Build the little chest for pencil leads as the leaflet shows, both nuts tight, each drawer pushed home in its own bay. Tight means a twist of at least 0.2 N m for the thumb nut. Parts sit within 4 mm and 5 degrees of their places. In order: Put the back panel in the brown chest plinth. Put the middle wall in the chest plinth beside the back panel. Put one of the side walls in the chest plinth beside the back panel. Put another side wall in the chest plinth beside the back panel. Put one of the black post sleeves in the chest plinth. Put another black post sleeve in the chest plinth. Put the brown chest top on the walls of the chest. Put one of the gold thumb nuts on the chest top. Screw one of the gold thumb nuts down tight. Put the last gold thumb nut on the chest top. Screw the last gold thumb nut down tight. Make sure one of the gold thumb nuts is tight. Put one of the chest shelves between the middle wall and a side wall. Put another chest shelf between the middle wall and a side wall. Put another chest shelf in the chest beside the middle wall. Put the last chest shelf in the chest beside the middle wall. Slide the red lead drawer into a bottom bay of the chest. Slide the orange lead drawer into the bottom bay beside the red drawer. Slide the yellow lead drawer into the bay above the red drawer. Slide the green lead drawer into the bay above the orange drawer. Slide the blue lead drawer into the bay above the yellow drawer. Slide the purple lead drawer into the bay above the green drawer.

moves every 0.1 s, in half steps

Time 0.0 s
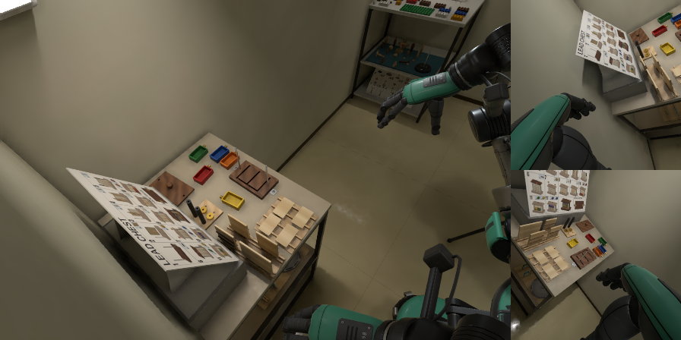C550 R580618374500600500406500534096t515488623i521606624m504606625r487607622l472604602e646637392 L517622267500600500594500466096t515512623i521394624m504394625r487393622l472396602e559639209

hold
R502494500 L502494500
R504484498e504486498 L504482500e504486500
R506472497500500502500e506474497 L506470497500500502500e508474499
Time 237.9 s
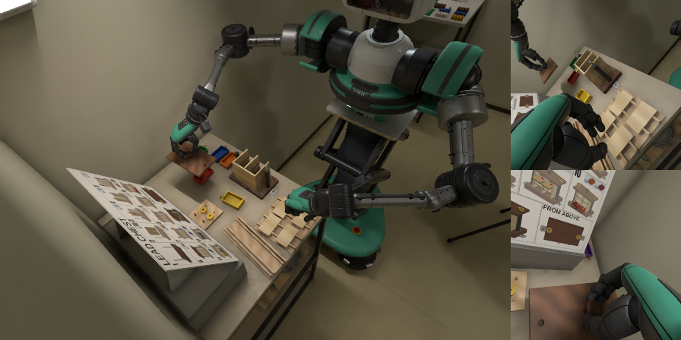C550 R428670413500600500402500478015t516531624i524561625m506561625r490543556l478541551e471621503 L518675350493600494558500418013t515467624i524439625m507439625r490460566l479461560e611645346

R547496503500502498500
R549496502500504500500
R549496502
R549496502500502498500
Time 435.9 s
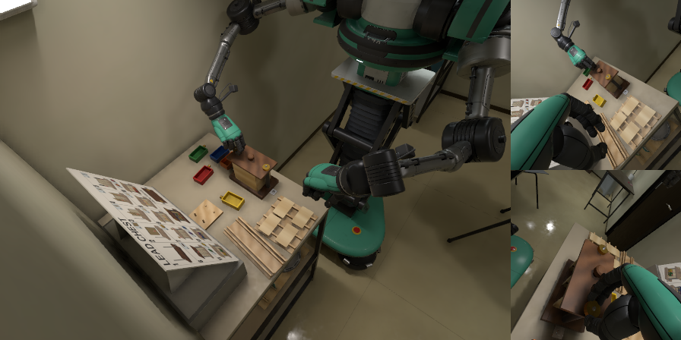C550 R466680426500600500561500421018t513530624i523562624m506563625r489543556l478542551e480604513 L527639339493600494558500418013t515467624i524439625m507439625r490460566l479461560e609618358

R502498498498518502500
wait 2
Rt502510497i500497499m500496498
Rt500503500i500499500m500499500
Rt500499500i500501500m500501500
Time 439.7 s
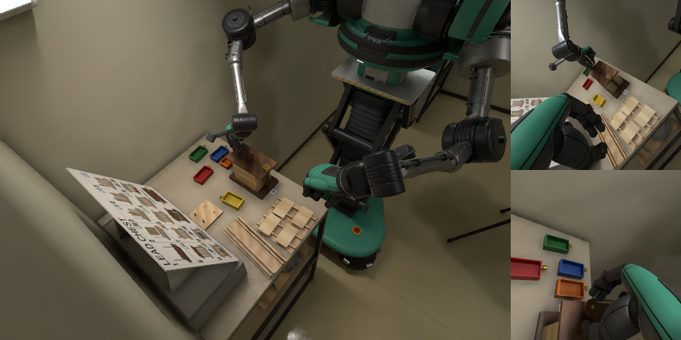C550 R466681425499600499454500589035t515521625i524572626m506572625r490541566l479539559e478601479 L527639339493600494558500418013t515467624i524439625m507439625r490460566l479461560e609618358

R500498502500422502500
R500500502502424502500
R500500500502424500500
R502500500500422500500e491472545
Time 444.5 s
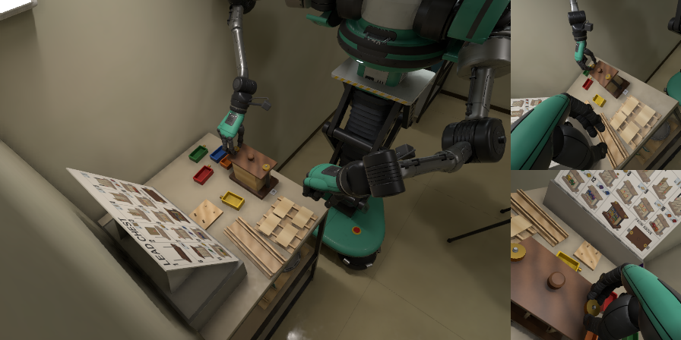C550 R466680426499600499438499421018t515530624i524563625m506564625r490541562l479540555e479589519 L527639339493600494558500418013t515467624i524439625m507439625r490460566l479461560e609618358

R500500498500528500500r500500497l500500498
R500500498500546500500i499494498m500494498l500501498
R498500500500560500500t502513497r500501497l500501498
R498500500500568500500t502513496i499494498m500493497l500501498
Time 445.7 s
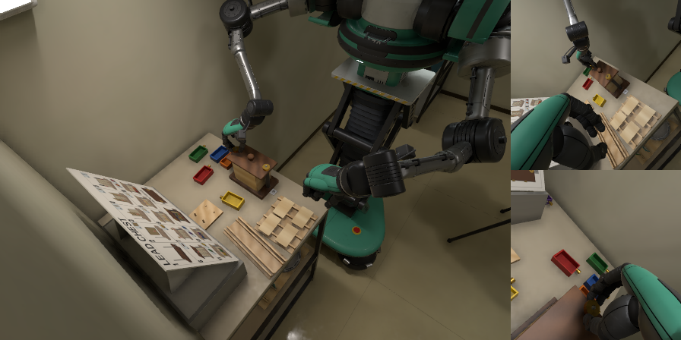C550 R466680425499600498411500546018t515530624i524563625m506564625r490543556l478542551e476598491 L527639339493600494558500418013t515467624i524439625m507439625r490460566l479461560e609618358

R500500502500570500500
R500500502500570500500
R500500502500568500500t501513496i499494498m500495498
R500500502500568498500t501514496m500494498
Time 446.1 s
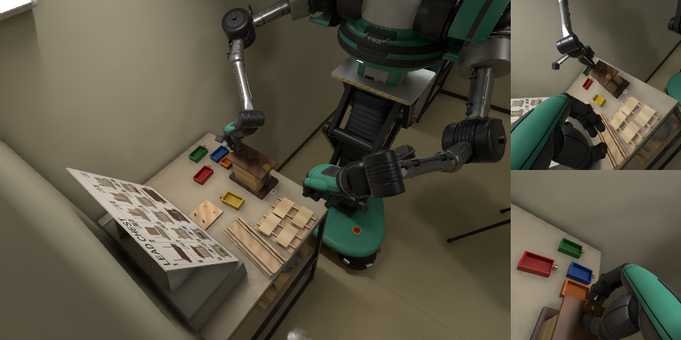C550 R466680425498600499447500585018t515530624i524562625m506563625r490543556l478542551e478602482 L527639339493600494558500418013t515467624i524439625m507439625r490460566l479461560e609618358

R502500502500570498500t501515496i498493498e511510471
R502500502500570498500e506494469
R502500502500568500500e503486471
R502500502500568500500
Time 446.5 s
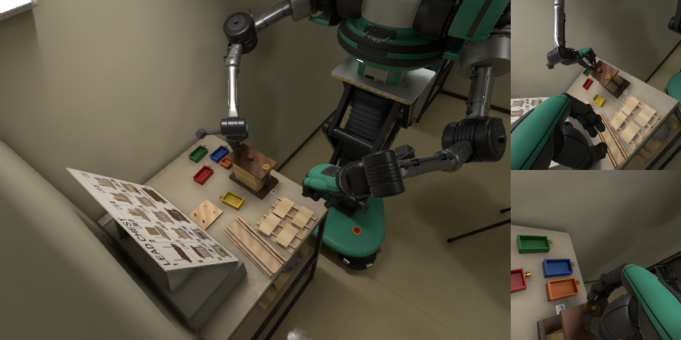C550 R465681425498600500497500600018t516530624i524562625m506563625r490543556l478542551e479602476 L527639339493600494558500418013t515467624i524439625m507439625r490460566l479461560e609618358

R502498500498570498500
R502498502498570498500
R504498502498568500500 L500498502
R504498500498568500500
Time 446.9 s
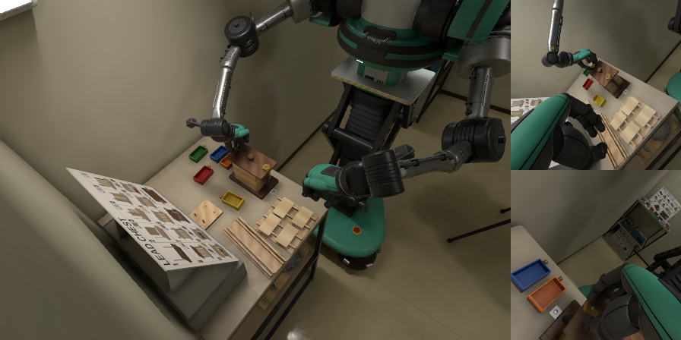C550 R465680425499600500548500588018t515529624i523562625m506563625r490543556l478542551e480605475 L527639339493600494558500418013t515467624i524439625m507439625r490460566l479461560e609618358

R504498500498570500500
R504498500498570500500
R504500498498570498500
R502500498498570498500
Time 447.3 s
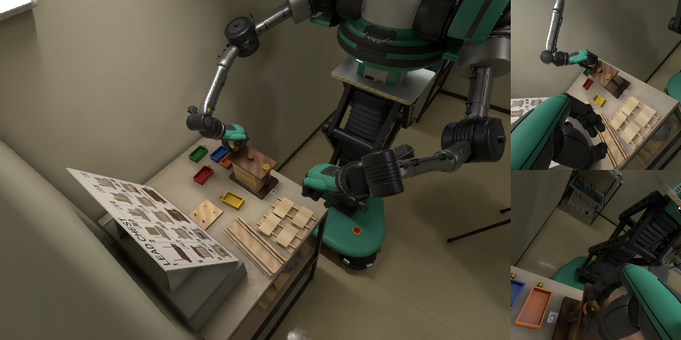C550 R465681425499600501586500551018t515529625i523561625m506562625r490543556l478542551e480607479 L527639339493600494558500418013t515467624i524439625m507439625r490460566l479461560e608618358

R502498500496570500500
R504500500496568500500
R504498498498568500500
R502498498498570500500t501516495i500495498m500496498
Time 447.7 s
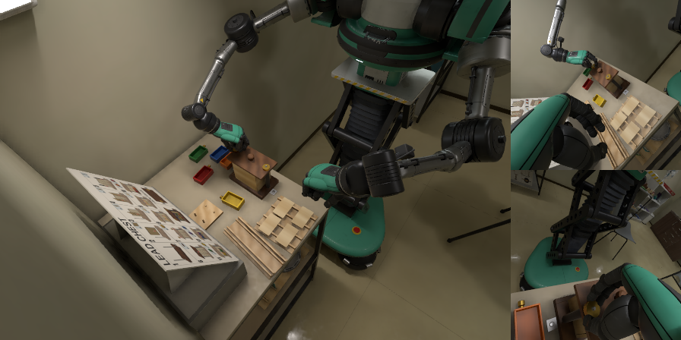C550 R465680425500600501600500501017t515529625i523561625m506562625r490543556l478542551e479607489 L527639339493600494558500418013t515467624i524439625m507439625r490460566l479461560e608618358

R502498498498570500500
R502498498496570500500
R502498498496570502500
R504498498498568502500
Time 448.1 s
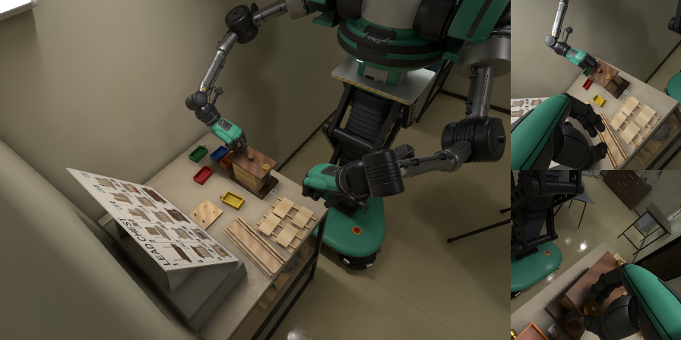C550 R465681426500600500587500450017t514530624i524561625m506563625r490543556l478542551e479606504 L527639339493600494558500418013t515467624i524439625m507439625r490460566l479461560e608618358

R502498498498564500500
R502498498496552500500
R502498498498540500500
R502498498498522500500
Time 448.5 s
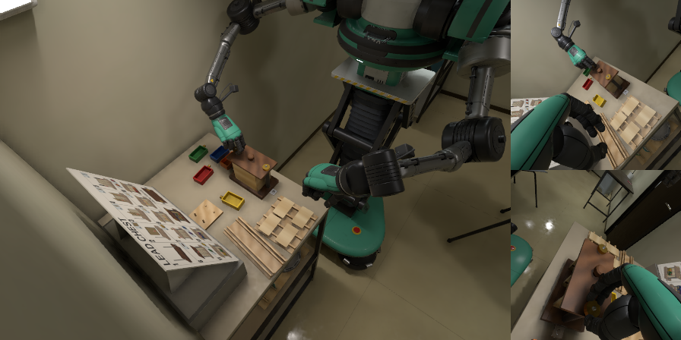C550 R466681426500600500560500420017t514530624i524561625m506563625r490543556l478542551e480604514 L527639339493600494558500418013t515467624i524439625m507439625r490460566l479461560e608618358

R502498498498508500500
Rt504516496m500494498
hold
Rt503514496i499497499m500495498
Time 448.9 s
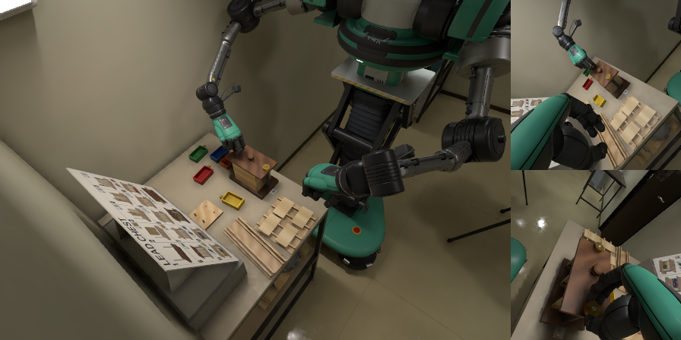C550 R466681426500600499557499418017t514530624i524561625m507563625r490543556l478542551e481604515 L527639339493600494558500418013t515467624i524439625m507439625r490460566l479461560e608618358

Rt501506499i499499500m500498500
Rt499500500i500501500m500501500
Rt499499500m500501500
Rt500499500i500502500m500502500
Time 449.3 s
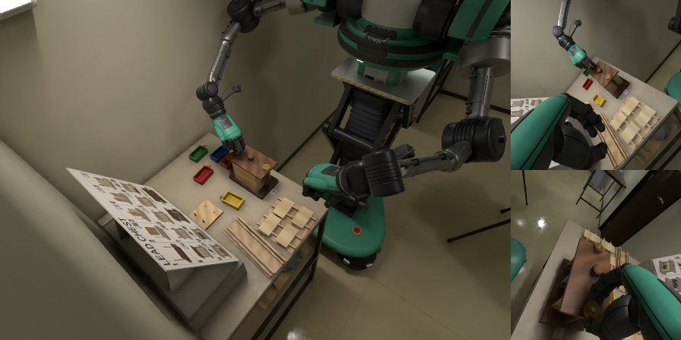C550 R466680425500600499557499418021t513527625i524562625m507564625r490543556l478542551e481604515 L527639339493600494558500418013t515467624i524439625m507439625r490460566l479461560e608618358

Rt500499499i500503500m500503500
Rt500497499i500505500m500505500r500500501
Rt501494499i500508500m500506500r500499502l500500503
Rt502494500r500498506l500499504
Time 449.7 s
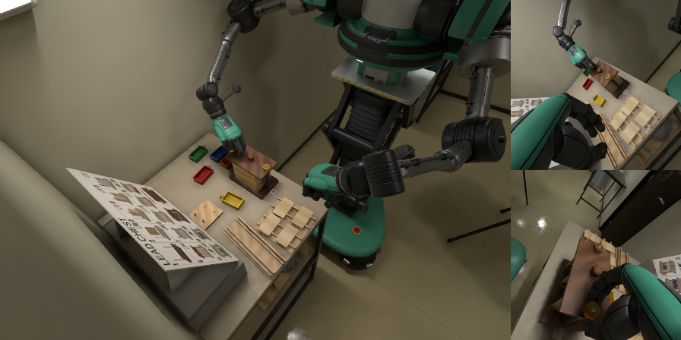C550 R466680425500600499557499418032t514523624i524569625m507570625r490542557l478542553e481604515 L527639339493600494558500418013t515467624i524439625m507439625r490460566l479461560e609618358

Rt501497500r500499504l501498506
Ri500502500r500499506l500499503
Rt500501500r500499505
R500500500500498500500m500501500l500500502
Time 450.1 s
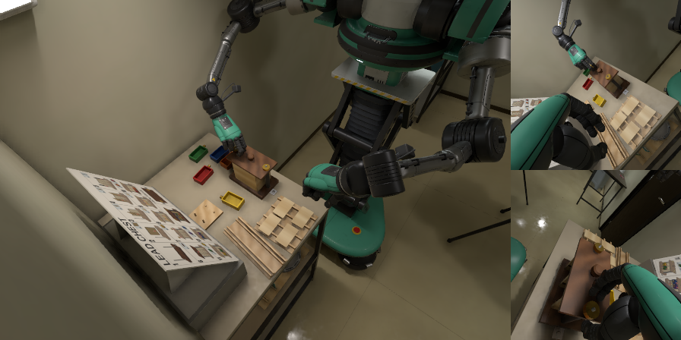C550 R466680425500600499557499418035t515521624i524572625m507572625r490540565l478540557e481604515 L527639339493600494558500418013t515467624i524439625m507439625r490460566l479461560e608618358

R500500500500486500500
R500500500500470500500r500500501
R500500500500450502500
R500500500502432502500l500499501
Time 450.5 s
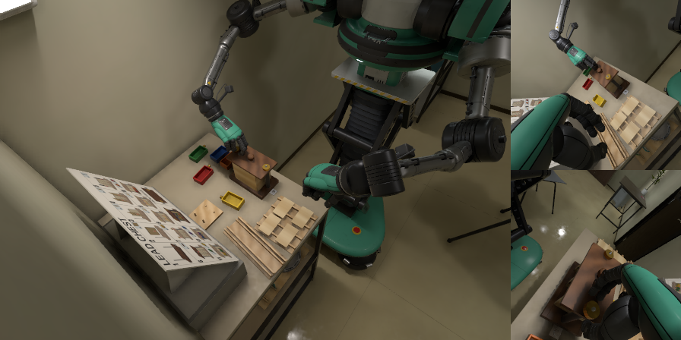C550 R466681425499600499578500438035t515521624i524572625m507572625r490540566l478540559e480605510 L527639339493600494558500418013t515467624i524439625m507439625r490460566l479461560e608618358

R500498498502424500500
R500500498502422500500
R500500500502420502500
R500498500502420502500
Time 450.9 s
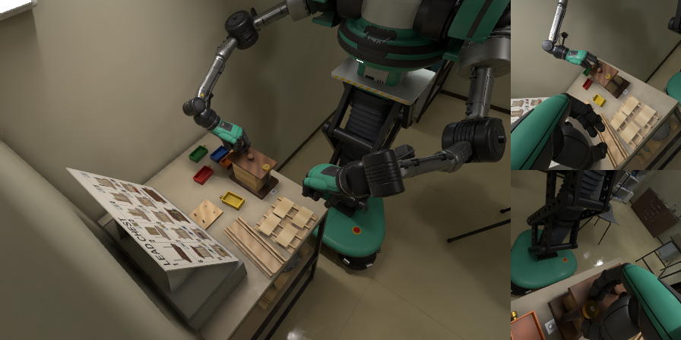C550 R466680425499600499600500492035t515521624i524572625m507573625r490540566l478539559e479608494 L527639339493600494558499418013t515467624i524439625m507439625r490460566l479461560e608618358

R500498500502422502500
R500500500502422502500
R500500502502422502500
R500500502502420502500
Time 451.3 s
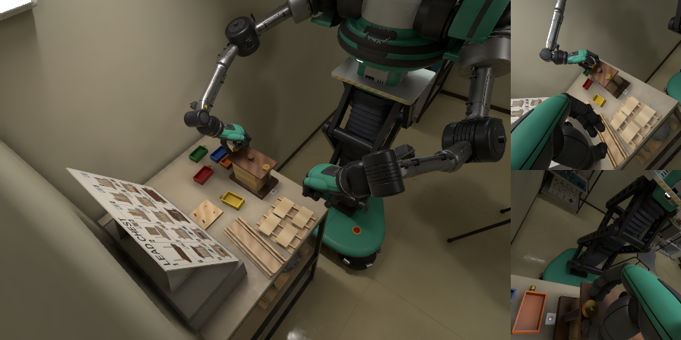C550 R466680425499600499587501549035t515521624i524572625m507573625r490540566l478539559e480608482 L527639339493600494558500418013t515467624i524439625m507439625r490460566l479461560e608618358

R500500500502420502500
R500500500502422502500
R500500500502422502500
R500500500502422502500
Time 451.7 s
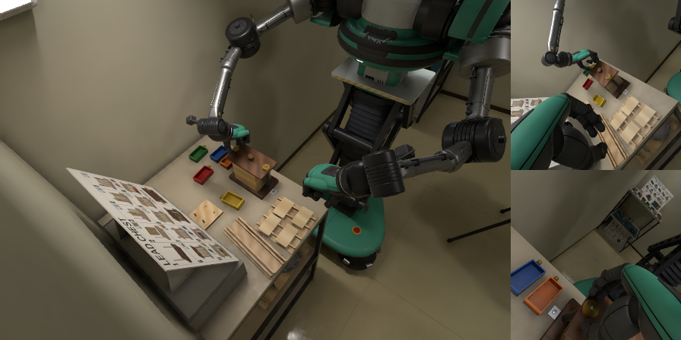C550 R466681425499600499544501590035t515521624i524572625m507573625r490540566l478539559e481606476 L527639339493600494558500418013t515467624i524439625m507439625r490460566l479461560e608618358

R500500500502422502500
R500498500500422502500
R500500500500422500500
R500500500502422500500
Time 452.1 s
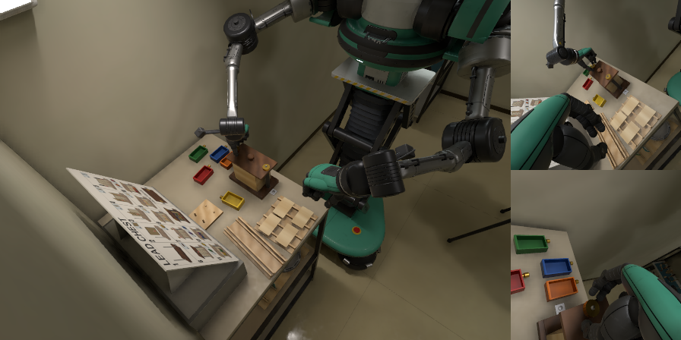C550 R465681425499600499486501599035t515521624i524572625m507573625r490540566l478539559e479603477 L527639339493600494558500418013t515467624i524439625m507439625r490460566l479461560e608618358

R502500502502422502500
R502498502500422502500e489474525
R502500500500422500500
R500498500500424500500
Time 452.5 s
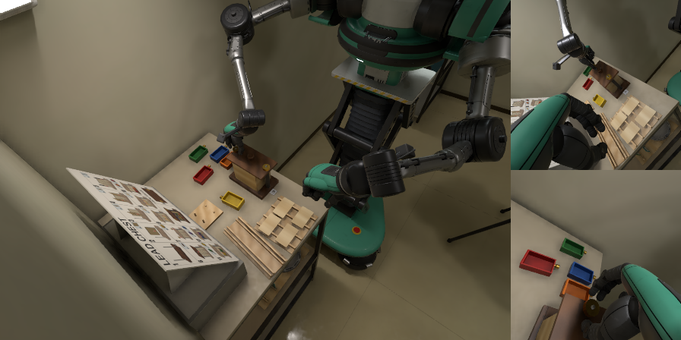C550 R466681425499600499433500574035t515521624i524572625m507573625r490540566l478539559e477598482 L527638339493600494558500418013t515467624i524439625m507439625r490460566l479461560e609617358

R500500502500424500500
R500500502500422502500
R500500500500422502500
R500500500500422500500
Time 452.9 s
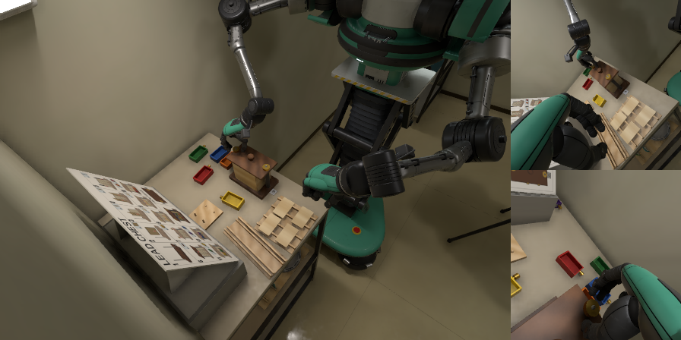C550 R466681425499600499403499524035t515521624i524572625m507573625r490540566l478539559e475594492 L527639339493600494558500418013t515467624i524439625m507439625r490460566l479461560e609618358

R500498502500422500500
R500498502500424500500
R500500500500424500500
R500500500500422500500
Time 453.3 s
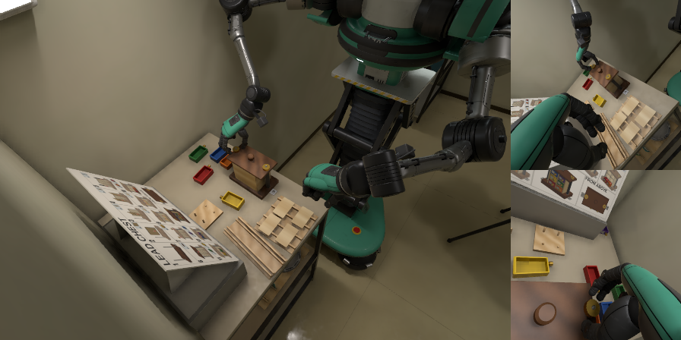C550 R466681425499600500406499466035t515521624i524572625m507573625r490540566l478539559e476590505 L527639339493600494558500418013t515467624i524439625m507439625r490460566l479461560e609618358

R500498502500424500500
R500498500498428500500
R500500500498442500500
R496498500498458500500e509500529
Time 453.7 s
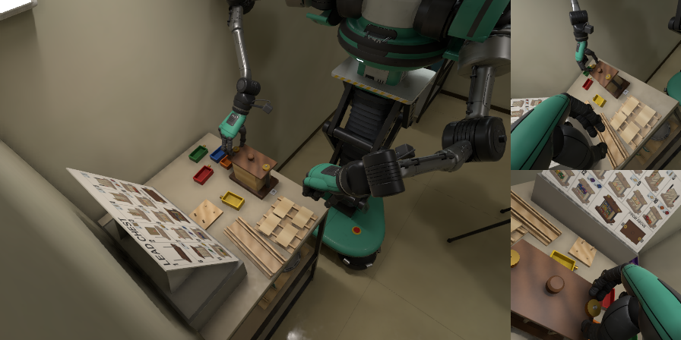C550 R466680425499600499433499425035t515521624i524572625m507573625r490540566l478539559e478588516 L527639339493600494558500418013t515467624i524439625m507439625r490460566l479461560e609618358

R496498500498476498500
hold
R498500500500500500500
hold
